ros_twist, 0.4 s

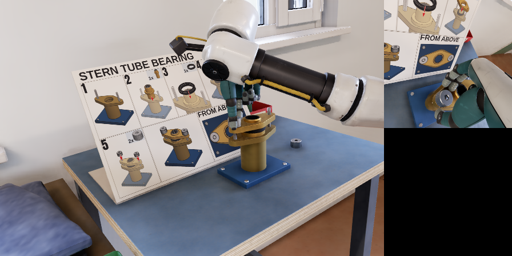R 411 -338 144, 0 0 -100, 0 -100 0, 40, tips 15 19 124, 24 74 125, 7 74 125, -10 41 64, -22 39 59. Base. Camera 340 350 383, 22 -91 -34, -98 -20 -9

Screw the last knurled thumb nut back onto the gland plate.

twist: {linear: {x: 0.000, y: 0.000, z: 0.053}, angular: {x: 0.00, y: 0.00, z: 0.00}}
gripper: {position: 0.040}
thumb: {thumb_x: 0.000, thumb_y: 0.000, thumb_z: 0.000}
index: {index_x: 0.000, index_y: 0.000, index_z: 0.000}
middle: {middle_x: 0.000, middle_y: 0.000, middle_z: 0.000}
ring: {ring_x: 0.000, ring_y: -0.002, ring_z: 0.002}
little: {little_x: 0.000, little_y: 0.000, little_z: 0.000}
cmd_vel: {linear: {x: 0.000, y: 0.000}, angular: {z: 0.000}}
